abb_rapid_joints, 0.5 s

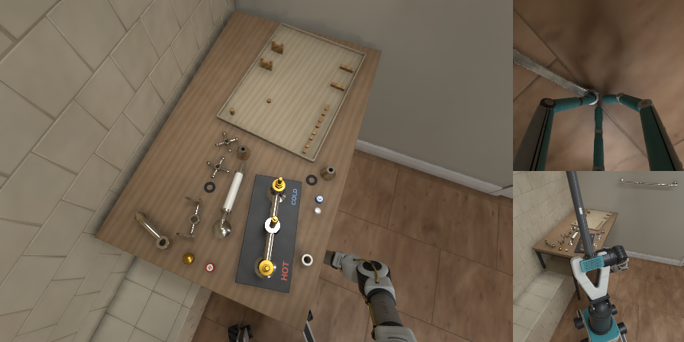R joints 58 31 -85 62 -135 43 -22, 454 -172 21, 0 0 -100, -33 -94 0, 16, tips 0 -14 200, 12 7 200, -12 7 200. Torso joints 20. Base. Camera 503 -22 1443, 34 -11 -93, -30 -95 0
MoveAbsJ [58.5,30.7,-84.8,61.7,-135.3,42.9,-21.9], vmax, fine, tool0;
g_MoveTo 15.6;
Set_thumb [0.0,-14.2,199.5];
Set_index [12.2,7.0,199.8];
Set_middle [-12.2,7.4,199.6];
Set_torso [19.7];
Set_base [0.0,0.0,0.0];

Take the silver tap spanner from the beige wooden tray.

MoveAbsJ [58.1,29.4,-84.7,59.0,-134.7,41.6,-23.2], vmax, fine, tool0;
g_MoveTo 15.3;
Set_thumb [0.0,-14.3,199.5];
Set_index [11.8,6.6,200.0];
Set_middle [-11.6,6.8,199.6];
Set_base [0.0,0.1,0.0];
